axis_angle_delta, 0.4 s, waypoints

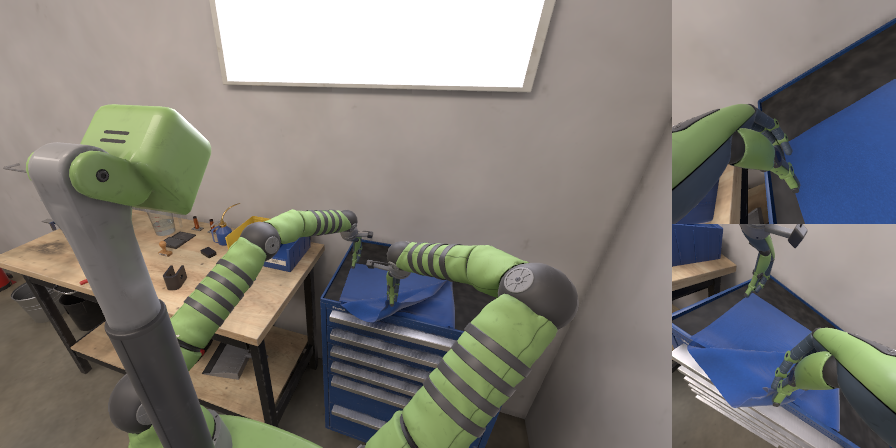R 619 -173 1059, -8 0 -100, 99 9 -8, 0, tips 14 30 147, 23 44 144, 5 43 144. L 838 17 1018, -8 -1 -100, -99 -8 8, 33, tips 15 -17 147, 23 -65 143, 6 -65 144. Camera -174 -262 1761, 83 29 -48, 33 -94 -1

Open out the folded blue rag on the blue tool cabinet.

right position: 0.0 0.0 0.0; thumb: 0.4 3.1 -0.4; index: -0.5 -1.7 -0.9; middle: 0.0 -1.0 -0.6
left position: 2.3 -0.6 -4.1; rotation: -0.22 -0.95 -0.22 0.2; gripper: 3.3; thumb: 0.0 0.0 0.0; index: 0.0 0.1 -0.1; middle: 0.0 0.0 0.0
